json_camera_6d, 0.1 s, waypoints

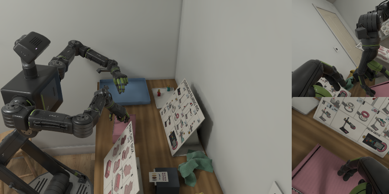R -163 135 1650, -14 75 65, 99 8 11, 70, tips 15 4 125, 24 90 126, 6 87 126, -10 40 66, -21 39 60. L -156 -36 1719, 23 97 -11, -35 19 92, 30, tips 15 -25 124, 23 -69 125, 6 -69 125, -10 -40 66, -21 -39 60. Base. Camera 1142, 3 -83 -56
{"right": {"position": [-0.163, 0.135, 1.650], "rotation": [-0.029, -0.661, 0.750, 0.990, 0.082, 0.111], "gripper": 0.070, "thumb": [0.015, 0.004, 0.125], "index": [0.024, 0.090, 0.126], "middle": [0.006, 0.087, 0.126], "ring": [-0.010, 0.040, 0.066], "little": [-0.021, 0.039, 0.060]}, "left": {"position": [-0.156, -0.036, 1.719], "rotation": [-0.909, 0.167, -0.383, -0.351, 0.189, 0.917], "gripper": 0.030, "thumb": [0.015, -0.025, 0.124], "index": [0.023, -0.069, 0.125], "middle": [0.006, -0.069, 0.125], "ring": [-0.010, -0.040, 0.066], "little": [-0.021, -0.039, 0.060]}, "base": [0.000, 0.000, 0.000]}

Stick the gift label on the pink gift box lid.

{"right": {"position": [-0.187, 0.123, 1.619], "rotation": [-0.022, -0.666, 0.746, 0.990, 0.088, 0.107], "gripper": 0.055, "thumb": [0.015, 0.014, 0.125], "index": [0.024, 0.080, 0.126], "middle": [0.007, 0.077, 0.126], "ring": [-0.010, 0.040, 0.066], "little": [-0.021, 0.039, 0.058]}, "left": {"position": [-0.157, -0.032, 1.716], "rotation": [-0.947, 0.134, -0.290, -0.235, 0.325, 0.916], "gripper": 0.029, "thumb": [0.015, -0.024, 0.124], "index": [0.023, -0.069, 0.126], "middle": [0.006, -0.069, 0.125], "ring": [-0.010, -0.040, 0.066], "little": [-0.021, -0.039, 0.060]}, "base": [0.000, 0.000, 0.000]}
